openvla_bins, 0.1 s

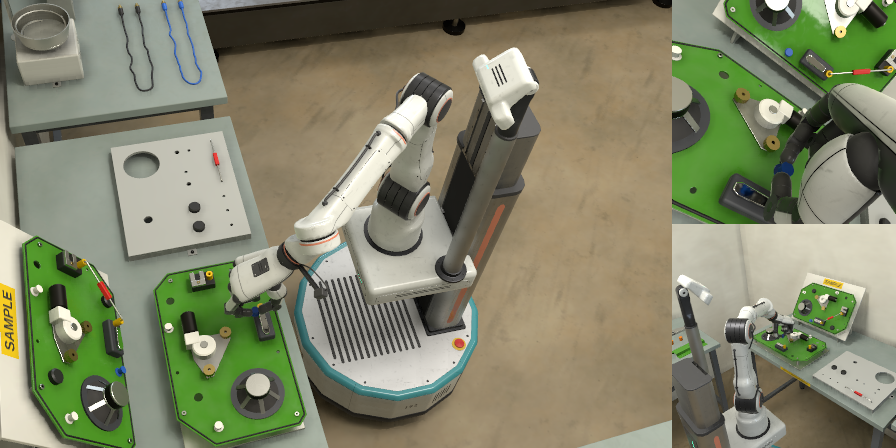R -189 205 1698, -11 58 81, -96 14 -23, 3, tips 25 48 154, 26 81 156, 9 64 89, -14 61 80, -32 60 72. Base. Camera 1601, 9 -59 -80

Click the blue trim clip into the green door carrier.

139 142 125 128 127 126 0 128 128 128 128 128 128 128 128 128 128 128 128 128 128 128 128 128 128
